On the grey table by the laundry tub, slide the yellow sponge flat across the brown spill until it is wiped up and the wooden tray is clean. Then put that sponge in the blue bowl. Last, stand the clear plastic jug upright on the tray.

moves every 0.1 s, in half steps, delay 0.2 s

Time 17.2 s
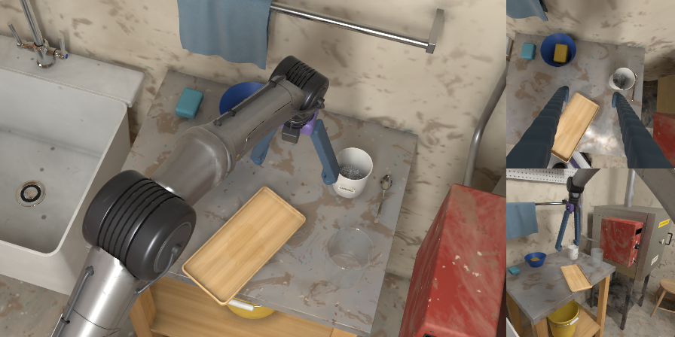C560 R531863467505598518595501470142e465726365

R558490408482500503500
R558490408482500503500
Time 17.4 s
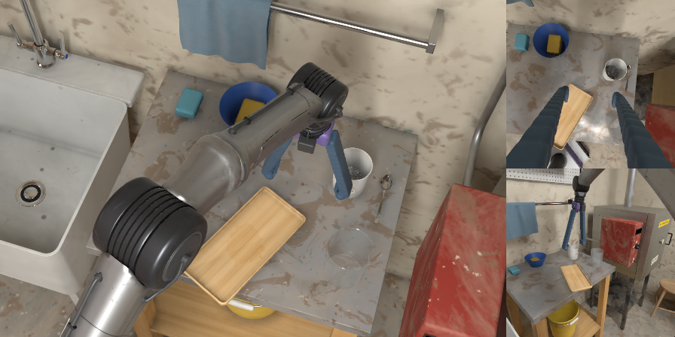C560 R537862456503599513595501470142e469726362

R556494408484500503500
R556498408486500503500
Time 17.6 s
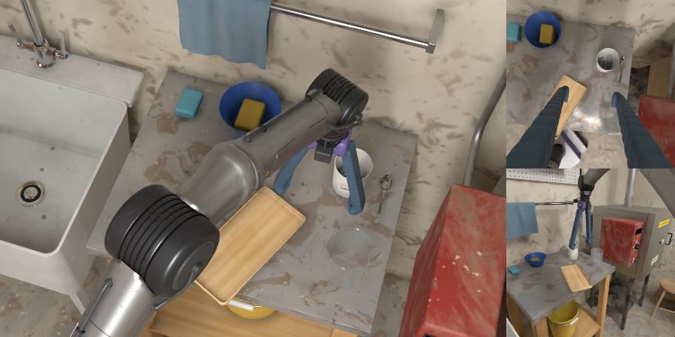C560 R543861446502600508595501470142e473727360

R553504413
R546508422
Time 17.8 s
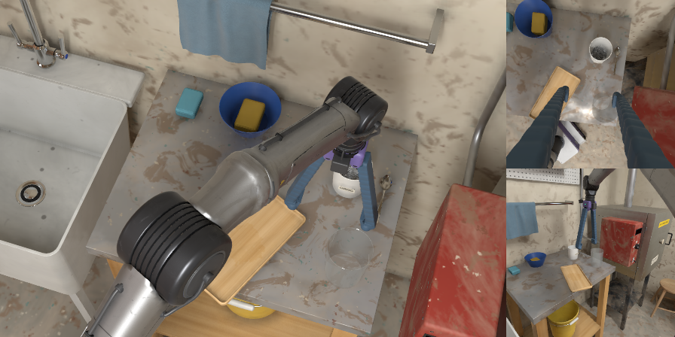C560 R549861436500600503595501470142e477728357

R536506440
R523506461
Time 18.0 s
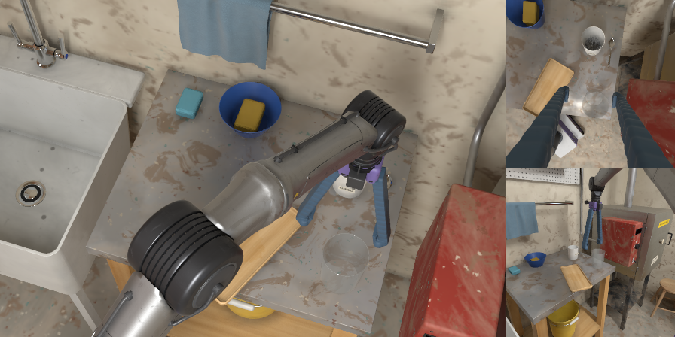C560 R555862427499600501596501470142e481728354

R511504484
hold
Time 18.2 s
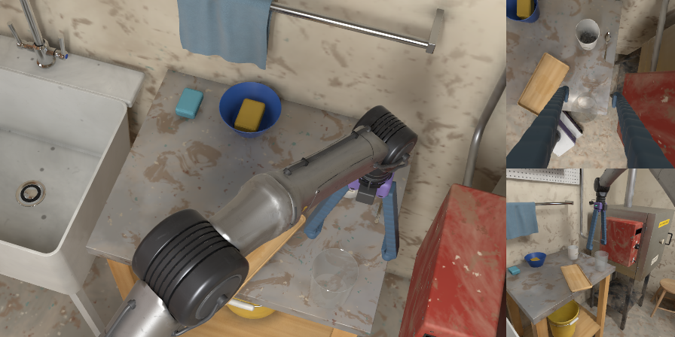C560 R559863421500600502596501470142e483727350

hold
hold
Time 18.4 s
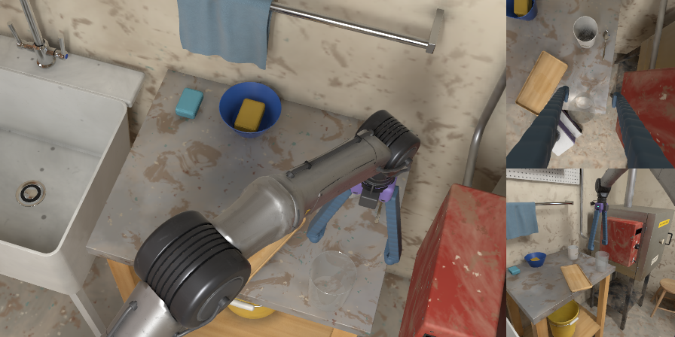C560 R559864420500600501596501470142e484727349

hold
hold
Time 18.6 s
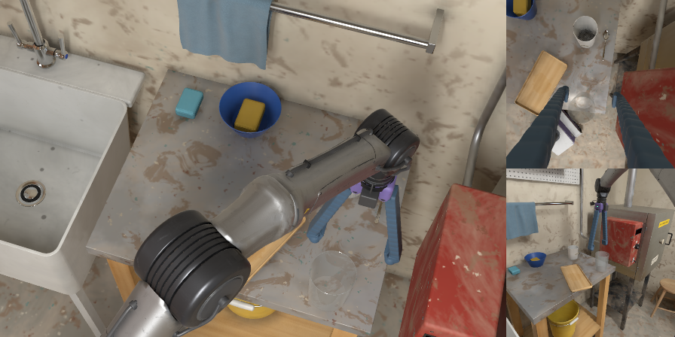C560 R559864420500600501596500470142e484727349

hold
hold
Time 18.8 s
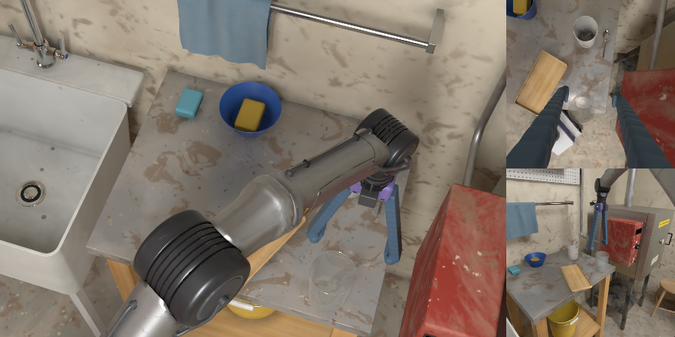C560 R559864420500600501596500470142e484727350

R489498486
R478500470
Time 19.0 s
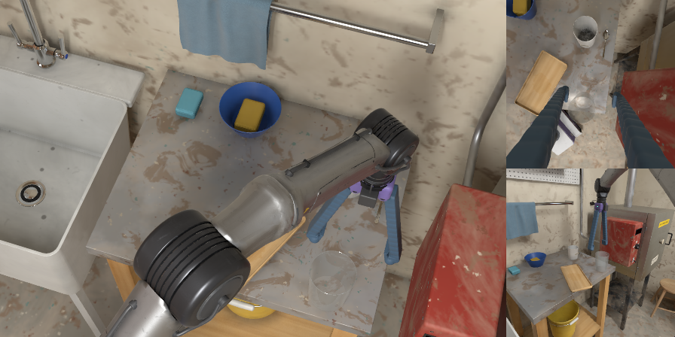C560 R559864420500600500596500470142e484727350

R464498452
R457500443
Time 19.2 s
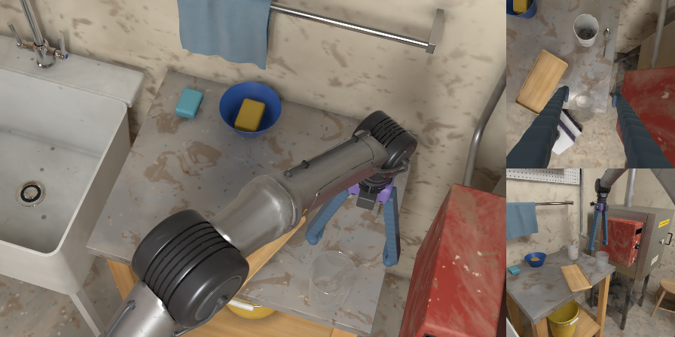C560 R558864418500600500596500470142e483726349

R462516450
R473534466
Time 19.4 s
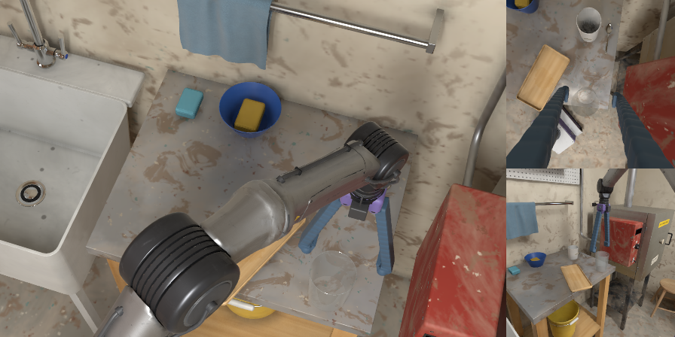C560 R554865412501600501595500470142e480721345

R489556484
R497564494
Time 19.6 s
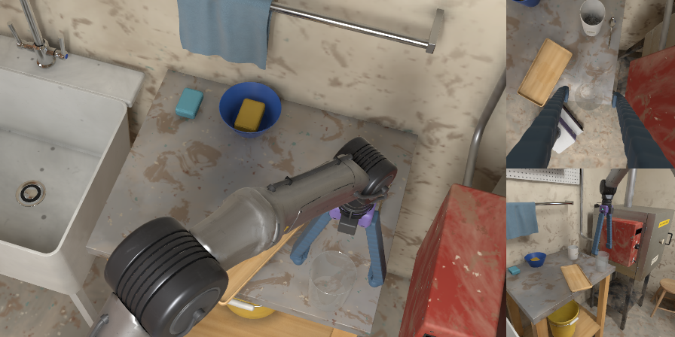C560 R550867407501600501595499470142e477716342

R500556498
R500540500
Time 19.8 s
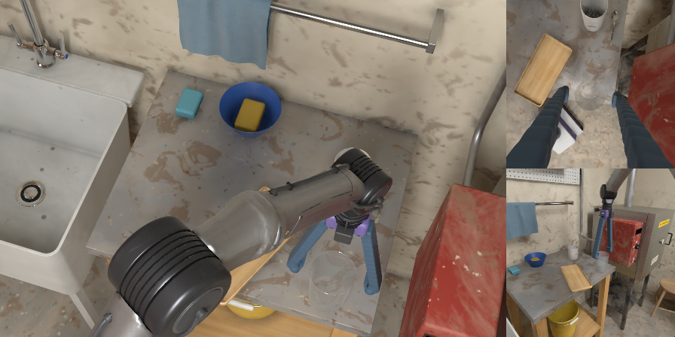C560 R549874406500600501595500470142e477716342

R498516500
hold
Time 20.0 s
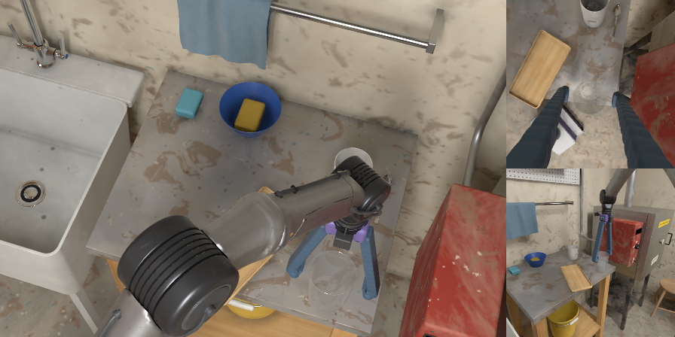C560 R549881406500600500595500470142e480719344

hold
R500496498500500500460
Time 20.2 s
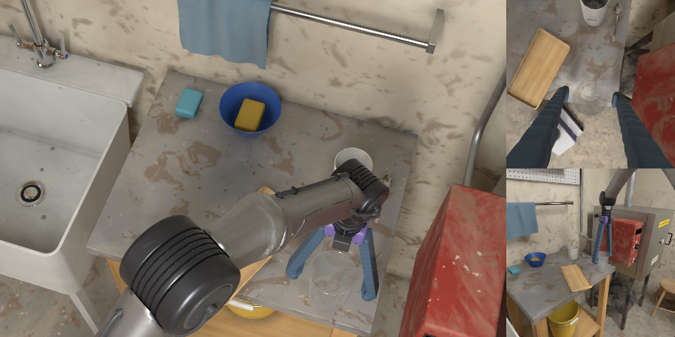C560 R549882406500600500595500470142e480720345

hold
hold
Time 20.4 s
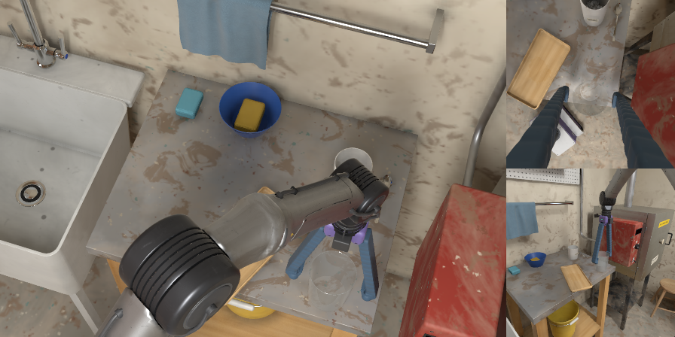C560 R549882406500600500595500470142e480720345

hold
hold
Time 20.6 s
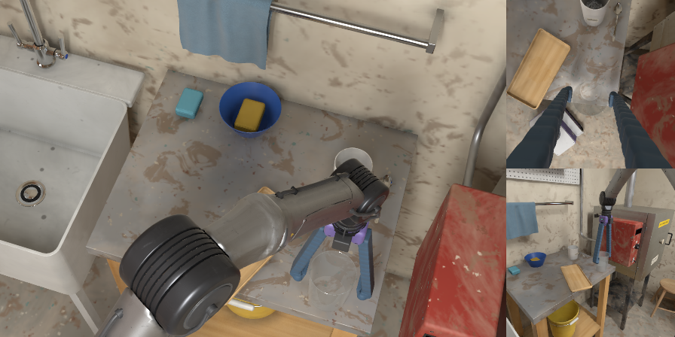C560 R549882406500600500595500470109e480720344

hold
hold
